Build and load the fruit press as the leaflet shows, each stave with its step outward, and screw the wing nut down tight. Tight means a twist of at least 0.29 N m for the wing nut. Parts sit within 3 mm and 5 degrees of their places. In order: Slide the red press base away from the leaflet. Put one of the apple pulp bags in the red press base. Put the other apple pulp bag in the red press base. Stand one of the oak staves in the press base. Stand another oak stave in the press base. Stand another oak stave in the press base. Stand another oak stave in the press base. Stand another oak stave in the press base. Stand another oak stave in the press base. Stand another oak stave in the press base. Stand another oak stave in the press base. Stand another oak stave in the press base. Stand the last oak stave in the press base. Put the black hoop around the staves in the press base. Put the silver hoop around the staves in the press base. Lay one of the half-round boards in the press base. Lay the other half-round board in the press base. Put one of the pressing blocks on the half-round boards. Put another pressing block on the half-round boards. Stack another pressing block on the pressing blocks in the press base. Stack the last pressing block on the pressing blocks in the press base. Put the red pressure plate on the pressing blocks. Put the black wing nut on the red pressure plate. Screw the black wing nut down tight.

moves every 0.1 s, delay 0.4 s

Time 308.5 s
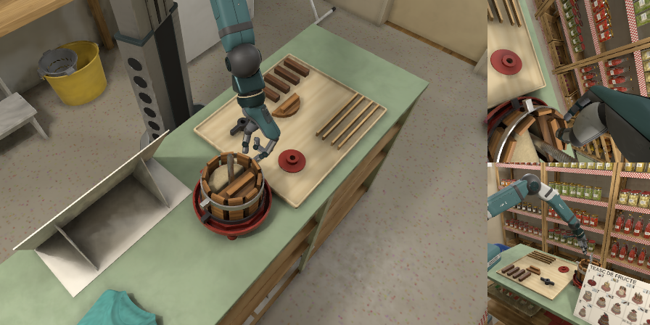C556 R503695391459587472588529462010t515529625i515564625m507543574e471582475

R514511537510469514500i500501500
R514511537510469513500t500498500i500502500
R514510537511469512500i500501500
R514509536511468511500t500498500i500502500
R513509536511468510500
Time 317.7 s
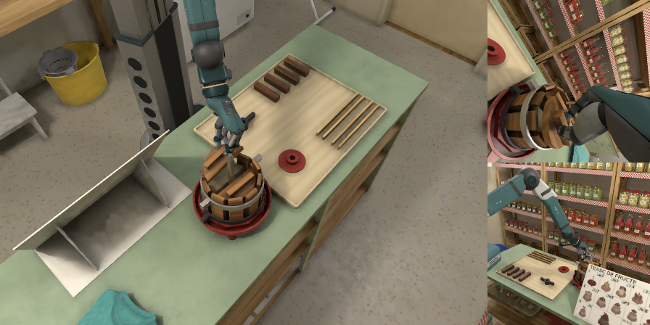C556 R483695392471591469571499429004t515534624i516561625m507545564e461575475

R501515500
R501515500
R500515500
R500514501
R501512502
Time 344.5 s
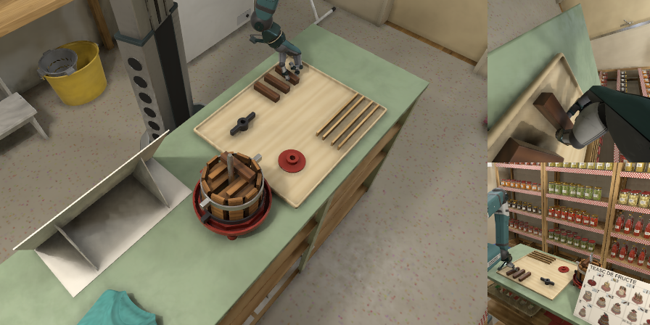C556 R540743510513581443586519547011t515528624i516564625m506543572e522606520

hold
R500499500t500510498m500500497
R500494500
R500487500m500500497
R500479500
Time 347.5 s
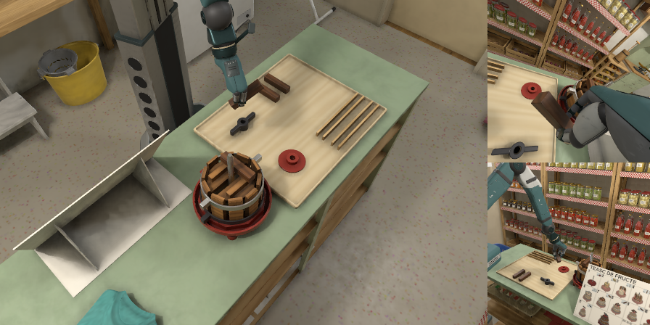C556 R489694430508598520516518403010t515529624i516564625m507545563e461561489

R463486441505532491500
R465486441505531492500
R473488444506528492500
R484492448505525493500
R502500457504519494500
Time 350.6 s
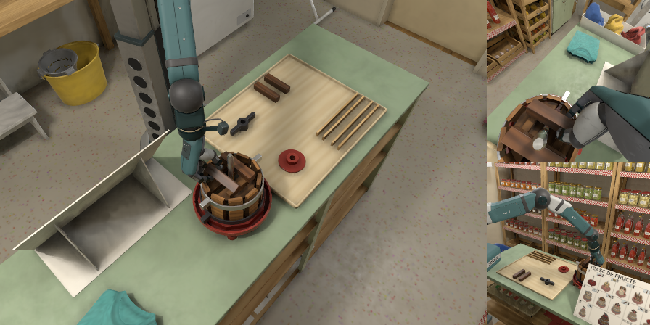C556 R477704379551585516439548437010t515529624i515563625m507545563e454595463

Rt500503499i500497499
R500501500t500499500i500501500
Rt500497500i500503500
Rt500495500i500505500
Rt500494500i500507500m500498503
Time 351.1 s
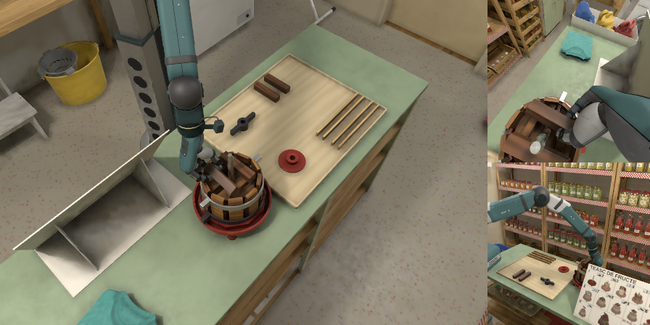C556 R477704379555583507435549442011t514529624i515563625m507545563e454593464

Rt501495500m500499506
Rt501498500m500500506
Rm500500506
Rm500500505
Rm500499504
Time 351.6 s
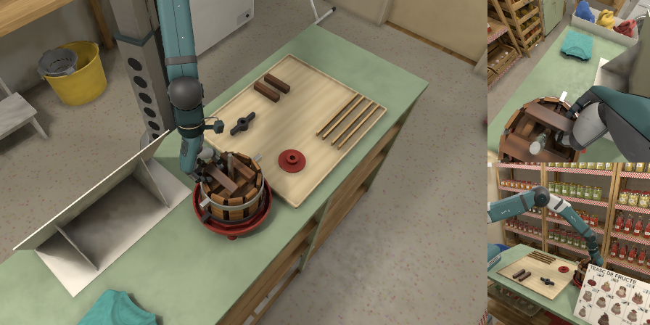C556 R477704379555583507435549442020t514522624i515570625m507544565e454593464

Ri500501500m500500502
Rm500500501
hold
R501499501
R502498502
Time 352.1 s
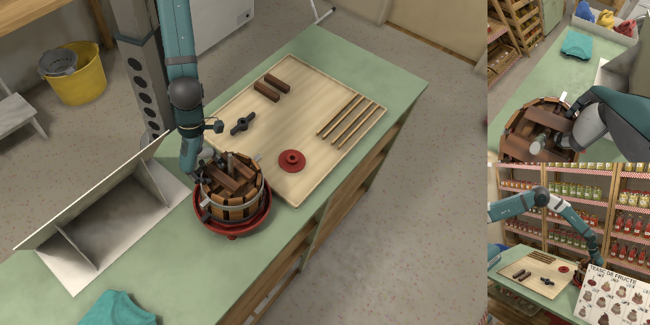C556 R477704379555583507435549442022t515521624i515573625m507544573e454593464

R503498503500499500500
R503499504
R502500503
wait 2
R501500500
R503499500500499500500
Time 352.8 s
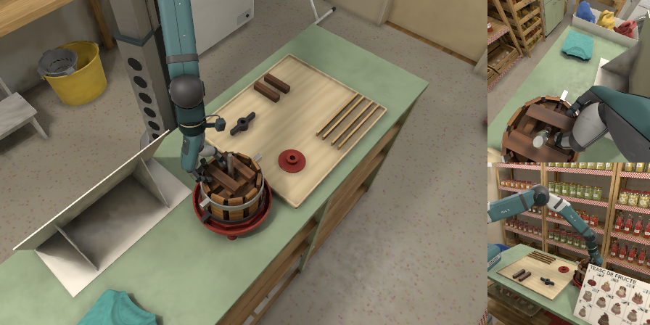C556 R478704380555583508435549441022t515521624i515573625m507544574e454592464

R504499500
R503499500
hold
R501500500i500499500
hold
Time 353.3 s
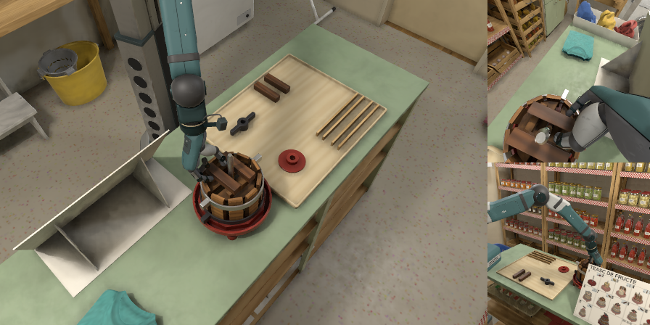C556 R479703380555583508436548441022t515521624i515573625m507544574e455592465

hold
hold
R499493499
R499484498
R500473500498495501500
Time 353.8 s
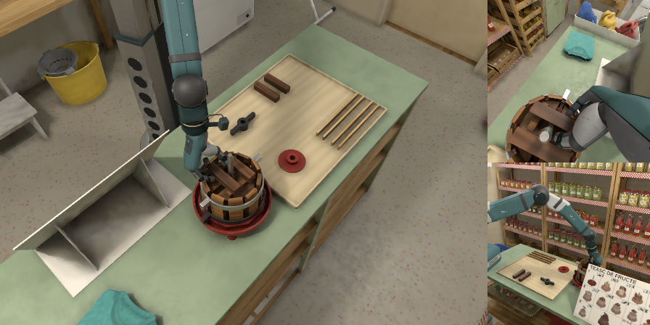C556 R479703380555583508436549441022t515521624i515573625m507544574e455592465

R502467503496488503500
R506470504494479506500
R511479503493472508500t500499500i500501500
R516488500492469510500
R519493498491468510500t500497500i500503500
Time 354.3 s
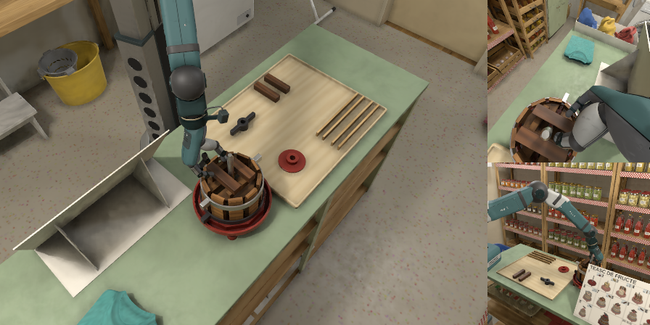C556 R479694381553584510439546435022t515521624i515573625m507544574e454585467

R523497497490468511500
R525500499490468511500t500496500i500503500
R527503505490468511500
R527505511491468512500t500496500i500503500
R527509517491469512500
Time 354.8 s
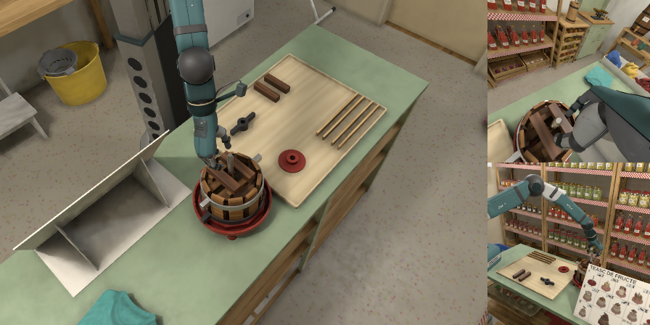C556 R486688381529594519477526406026t515519624i515575625m507544574e458582470

R526513522490469512500i500502500
R524518526489469512500
R521524528489470513500
R518532525491473512500
R516537520492478510500
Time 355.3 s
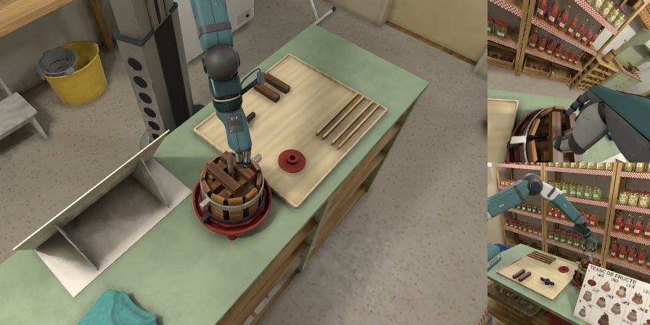C556 R498692386499599510529510405032t515515624i515579625m507544574e465581473

R510536511495486506500
R504531504
R501523501
R500516501500500500500
R500508501
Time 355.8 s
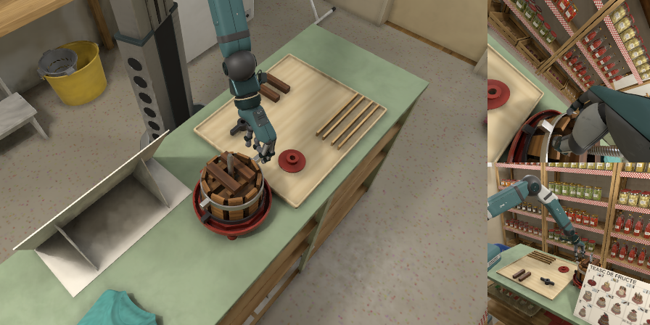C556 R505707396480598490565505424032t515514624i515579625m507544574e472586473

hold
hold
hold
hold
R499500499
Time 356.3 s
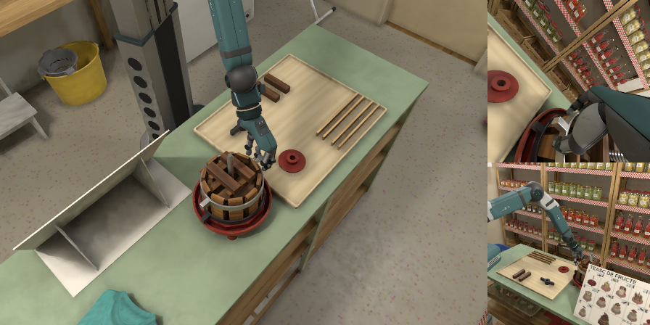C556 R505715397480597490566506425032t515514624i515579625m507544574e473591470

R498499498
R497499498
R497499498500501500500
hold
R499500499
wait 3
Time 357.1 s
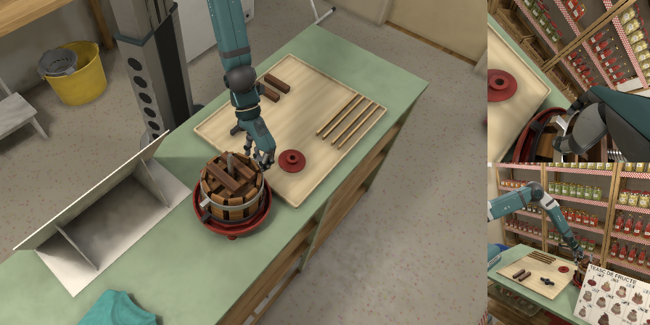C556 R504714396480597490565506424032t515514624i515579625m507544574e472591470

R498500499
R497500498
Ri499501501
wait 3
Ri500499500
R502498501
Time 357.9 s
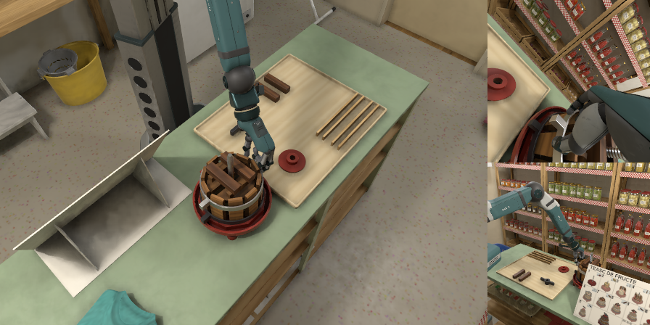C556 R504714395480597490565506424033t515514624i515580626m507544574e472591470

R507494502500499500500i500499499
R511485506499497500500i500499499
R513474511499496501500
R514473523499493501500
R514483539498490503500
R512495555497486504500
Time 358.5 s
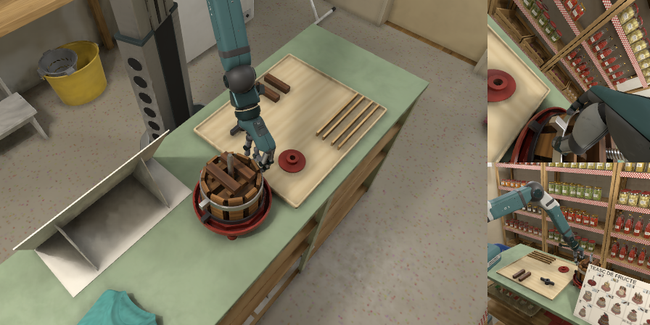C556 R505713396480597489566505425032t515514624i515579625m507544574e473589471

R510502567495483505500
R509506573495481505500t500503500i500497500
R509509574495480505500t501507500i501493500m500500499
R509511573494480505500t500502500i500498500m500500501
R508512572494479505500t500506500i500494500m500500499
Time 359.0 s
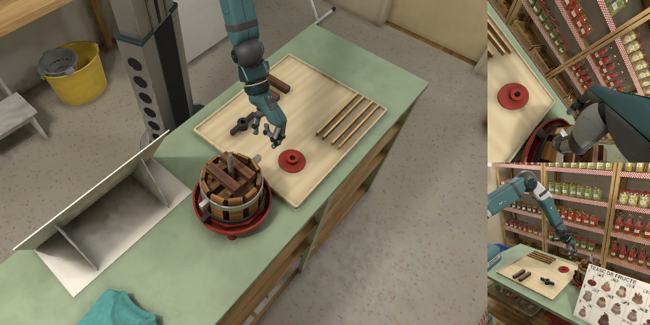C556 R512704414478596481578505437032t515514624i515579625m507544574e476575482

R507513572494478505500t500499500i500501500m500500501
R506515573493476505500
R506516573493475504500t500499500i500502500
R507517572493474503500
R508518572493473503500
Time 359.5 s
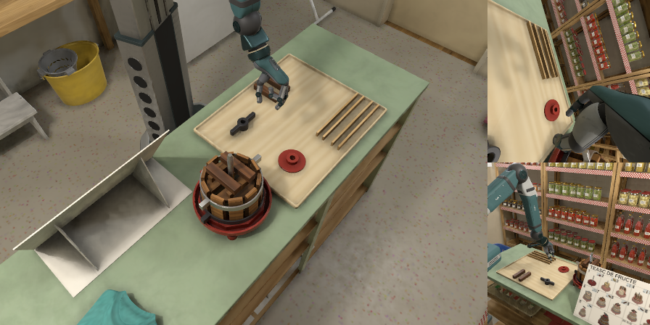C556 R515709450480591463594508468024t515520624i515573625m507544573e486571492

R506520573493472503500
R505523567493473502500
R504529557494476501500
R504532542496483500500
R504532525498490500500
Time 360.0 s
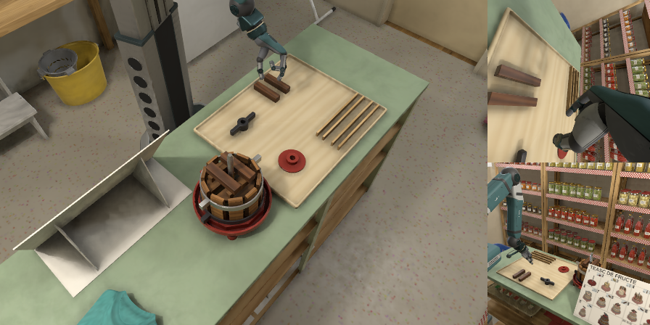C556 R518716486496583445598513512026t515519624i515575625m507544574e504581504

R503529512499495500500
R502524505
R500517502
R500508501
hold
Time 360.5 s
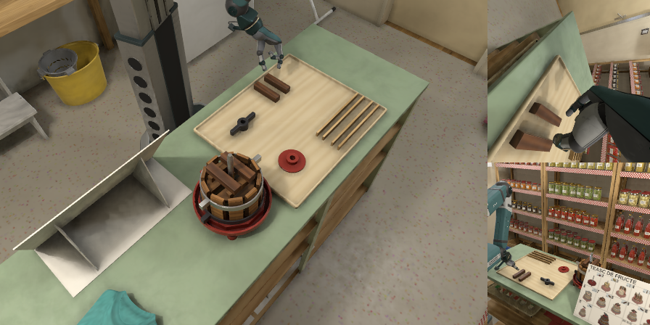C556 R521731507513578439590517540026t515519624i515575625m507544574e518601514

hold
hold
R499508501
R498516501
R499518501t500504500i500496500m500500499
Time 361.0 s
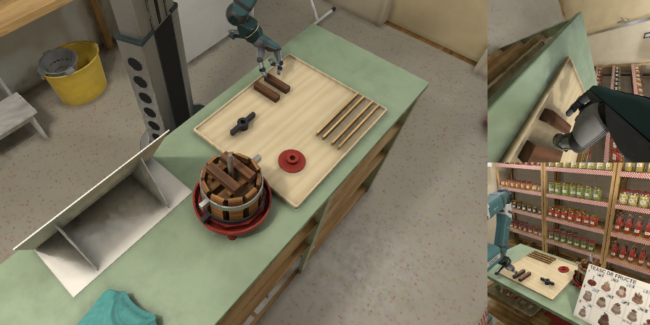C556 R521736507513578439590517541026t515519624i515575625m507544574e520606514

R501515501501500500500t500502500i500497500m499500500
R501509501t500505500i500496500m500500499
Rt500499500i500501500m500500501
R500500500500500500500t500499500i500501500
Rt500499500i499500500
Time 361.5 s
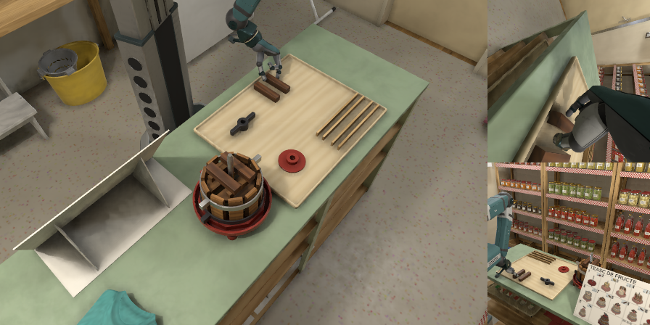C556 R520743508513579440590517541022t515521624i515572625m506544574e521613514

Rt500505500i500495500m500500499
Rt500502500i500498500m499500500
Rt500504499i501496499m500500499
Rt500503500i500495500m500500501
Ri500497500
Ri500500501
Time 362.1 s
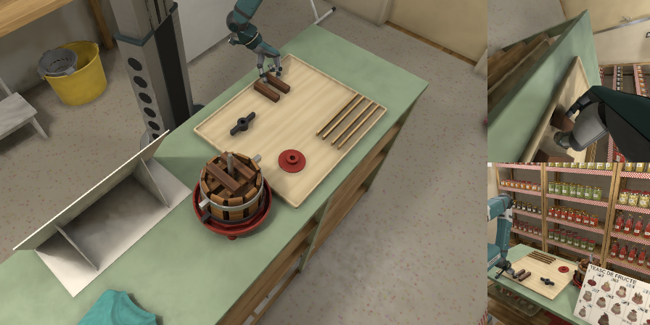C556 R521744508513579440590517541018t515524624i515570625m506543574e521613514

Ri500498500m500500499
Rt500506498i500493498m500500497
Rt500511497i501488496
Rm500500497
Rt501510498i502490498m500500497
